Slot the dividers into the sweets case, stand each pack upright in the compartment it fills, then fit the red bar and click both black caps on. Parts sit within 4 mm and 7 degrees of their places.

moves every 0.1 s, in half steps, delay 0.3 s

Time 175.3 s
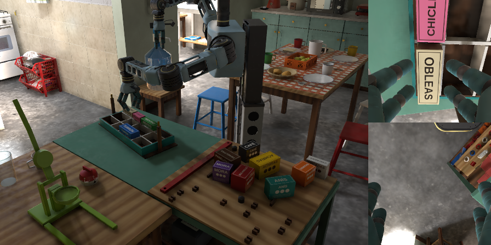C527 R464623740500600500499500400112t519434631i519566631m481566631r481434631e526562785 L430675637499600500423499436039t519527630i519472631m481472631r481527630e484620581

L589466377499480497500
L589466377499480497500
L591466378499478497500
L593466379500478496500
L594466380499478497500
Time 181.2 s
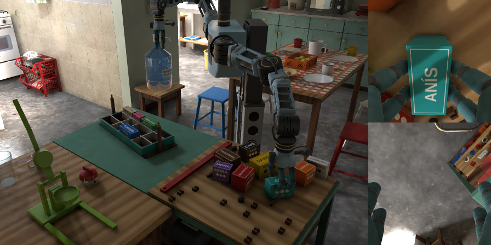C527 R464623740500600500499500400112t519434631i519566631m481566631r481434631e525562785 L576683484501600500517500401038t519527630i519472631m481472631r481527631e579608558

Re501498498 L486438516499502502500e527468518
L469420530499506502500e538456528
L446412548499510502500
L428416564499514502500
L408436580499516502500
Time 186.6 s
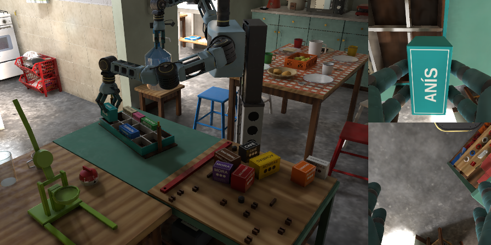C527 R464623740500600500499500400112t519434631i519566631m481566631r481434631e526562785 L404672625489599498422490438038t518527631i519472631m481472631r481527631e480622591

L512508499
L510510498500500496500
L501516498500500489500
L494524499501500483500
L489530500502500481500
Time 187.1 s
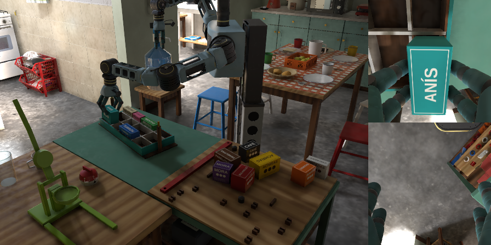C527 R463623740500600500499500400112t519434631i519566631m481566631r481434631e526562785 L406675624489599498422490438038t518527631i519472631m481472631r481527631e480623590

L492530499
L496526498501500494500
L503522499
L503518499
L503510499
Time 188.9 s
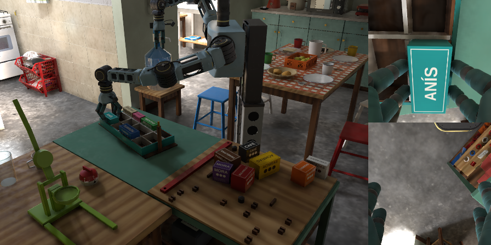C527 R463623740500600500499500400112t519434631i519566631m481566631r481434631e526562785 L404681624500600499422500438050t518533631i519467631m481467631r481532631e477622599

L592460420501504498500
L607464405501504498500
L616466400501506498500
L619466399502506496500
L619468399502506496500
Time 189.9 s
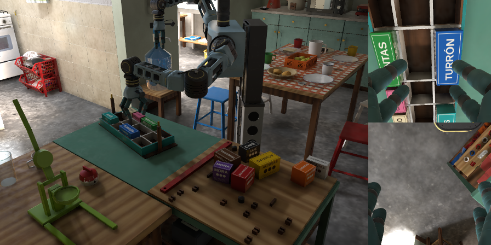C527 R464623740500600500499500400112t519434631i519566631m481566631r481434631e526562785 L445664589498600499418498443052t518534631i519466631m481466631r481534631e513616554

L619466399502506496500
L619474399e637416501
L616488400501506498500e632426517
L615508402e625438529
L616524400501504498500e613448537
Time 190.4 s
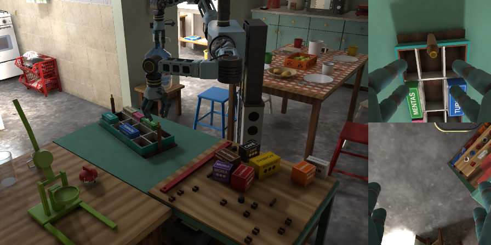C527 R464623740500600500499500400112t519434631i519566631m481566631r481434631e526562785 L470657567499600500416499446052t518534631i519466631m481466631r481534631e544598547

L615534402499504497500
L615536402498506499500
L613538403
L611536407498504499500
L600532417498504499500e544494528
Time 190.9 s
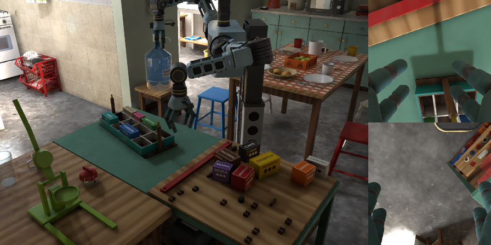C527 R464623740500600500499500400112t519434631i519566631m481566631r481434631e526562785 L498663543500600500413500450052t518534631i519466631m481466631r481534631e569586555

L585526430e534500522
L565520446e523506512
L548514460498502499500
L528508477
hold
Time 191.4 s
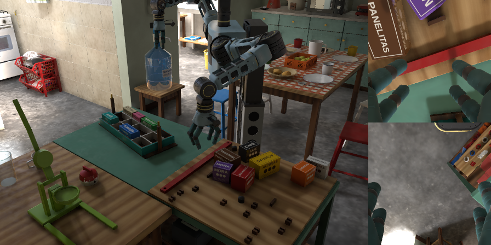C527 R464623740500600500499500400112t519434631i519566631m481566631r481434631e526562785 L516669528499600500412500452052t518534631i519466631m481466631r481534631e579585561

hold
hold
hold
hold
hold
L500500504
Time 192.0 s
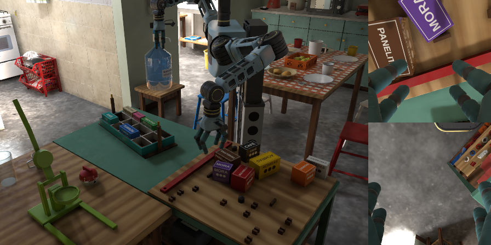C527 R464623740500600500499500400112t519434631i519566631m481566631r481434631e525562785 L519670525500600500412500453052t518534631i519466631m481466631r481534631e580585562

hold
hold
L501498503
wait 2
B502498505
B507493519
B514487537
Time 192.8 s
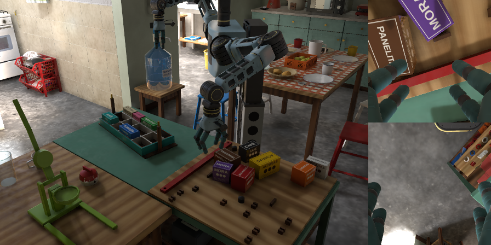C527 R464623740500600500499500400112t519434631i519566631m481566631r481434631e525562785 L519670525500600500412500453052t518534631i519466631m481466631r481534631e580585562

B520483548
B520482549
B516485539
B509492522
hold
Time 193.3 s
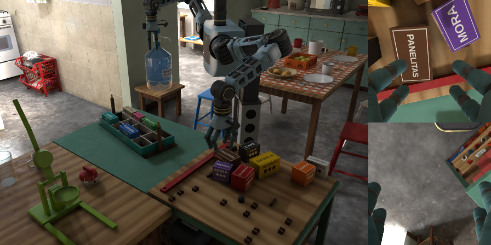C527 R448623734500600500512500401112t519434631i519566631m481566631r481434631e504562786 L531670528500600499419500442052t518534631i519466631m481466631r481534631e587585572

L509502495502500501500
hold
hold
L497498503
hold
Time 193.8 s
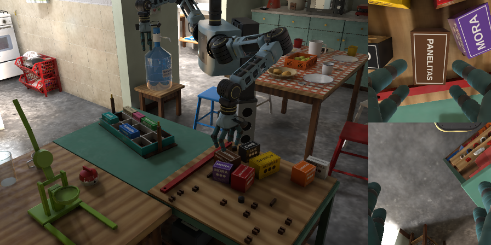C527 R445623731500600500516500401112t519434631i519566631m481566631r481434631e498562786 L535670529500600500421500439052t518534631i519466631m481466631r481534631e588585575

hold
hold
L504514502t500502500i500498500m500498500r500502500
L503530503t500507500i500493500m500493500r500507500
L500546504
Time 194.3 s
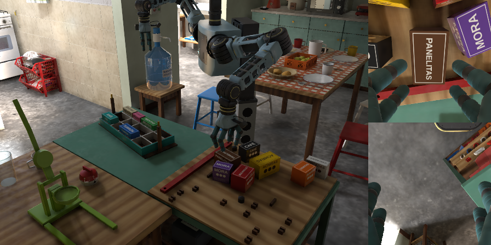C527 R444623731500600500516500401112t519434631i519566631m481566631r481434631e497562786 L535670529500600500421500439052t518534631i519466631m481466631r481534631e588585575

L501550503
L501544503
L504532502
L501518503
hold
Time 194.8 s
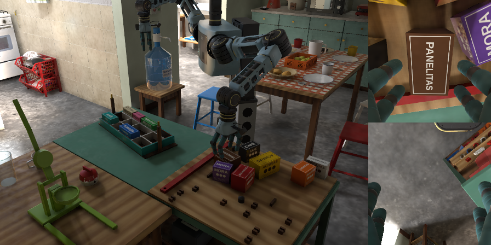C527 R444623731500600500516500401112t519434631i519566631m481566631r481434631e497562786 L535679529500600500421500439065t518541631i519459631m481459631r481540631e586587572

hold
hold
Lt500494500i500506500m500505500r500494500
Lt500498500i500503500m500502500r500498500
Lt500492499i500512499m500512499r500489499
Lt500495500i500505500m500505500r500495500
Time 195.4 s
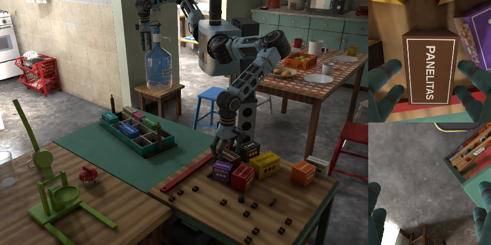C527 R444623731500600500516500401112t519434631i519566631m481566631r481434631e497562786 L535682529500600500421500439065t518541631i519459631m481459631r481541631e585587571

Lt500495500i500505500m500505500r500495500
Lt500496500i500507499m500507499r500493499
Lt500489499i500518497m500518497r500482497
Lt500482496i500528493m500528493r500473493
Li500528493r500472493
hold
L502494501
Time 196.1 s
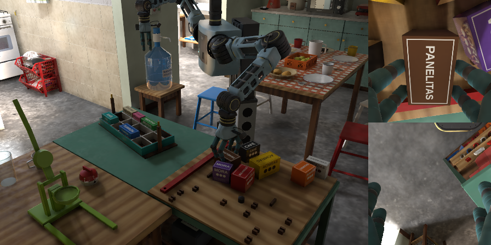C527 R444623731500600500516500401112t519434631i519566631m481566631r481434631e497562786 L535682529500600500421500439050t518533631i519467631m481467631r481533631e585587571

L502472501r500474493
L501444503e516490518
L501416503e523484528
L498400505e522480529
L488406512e515482522
L472426525
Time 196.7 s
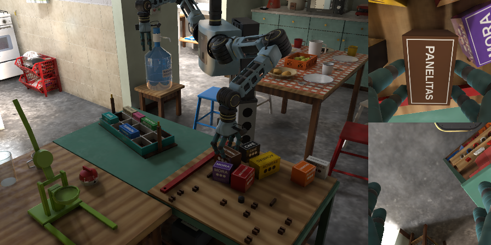C527 R444623731500600500516500401112t519434631i519566631m481566631r481434631e497562786 L535674529500600500421500439050t518533631i519467631m481467631r481533631e588585574

L448450545
L424468563503500499500
L404478578
L396482588504500500500
L389482593e449518451
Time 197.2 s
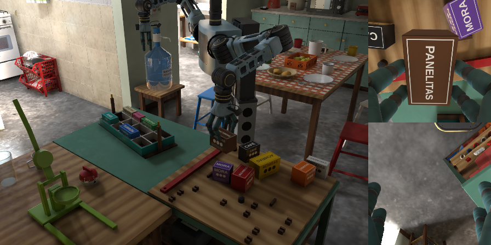C527 R444623731500600500516500401112t519434631i519566631m481566631r481434631e497562786 L524658537500600500421500439050t518533631i519467631m481467631r481533631e588582576

L388482595504500500500
L387482597
L389482598
L389482598504500502500
L391482599
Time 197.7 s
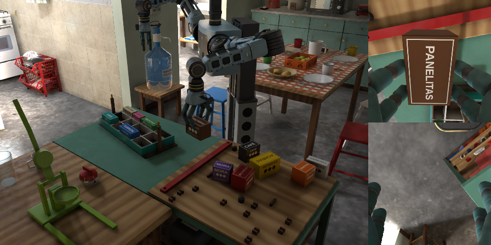C527 R444623731500600500516500401112t519434631i519566631m481566631r481434631e497562786 L502655555501600502421502439050t518533631i519467631m481467631r481533631e576585565

L391482599504500502500
L390484600504500500500
L390490600
L392498601504500502500e343598510
L394508602504500502500e350578528
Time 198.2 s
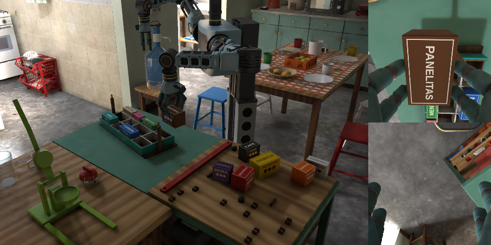C527 R444623731500600500516500401112t519434631i519566631m481566631r481434631e498562786 L477651576502600503421504439050t518533631i519467631m481467631r481533631e550601553

L396514603
L395518605502500501500
L395520605504500502500e373528564
L396522603e381510572
L397522601
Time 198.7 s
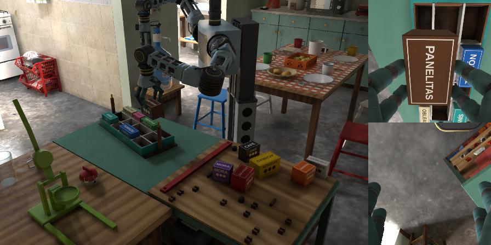C527 R444623731500600500516500401112t519434631i519566631m481566631r481434631e498562786 L453653598503600506421506438050t518533631i519467631m481467631r481533631e516618559

L398520602501500503500
L399520600503500503500
L406520594
L415522585
L433530567
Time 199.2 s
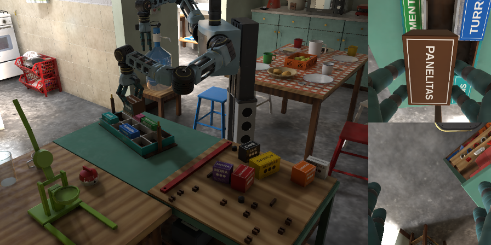C527 R444623731500600500516500401112t519434631i519566631m481566631r481434631e498562786 L429658621504600508422508438050t518533631i519467631m481467631r481533631e491620578

L453540547
L474548524501500503500
L490546509
L499532497
hold
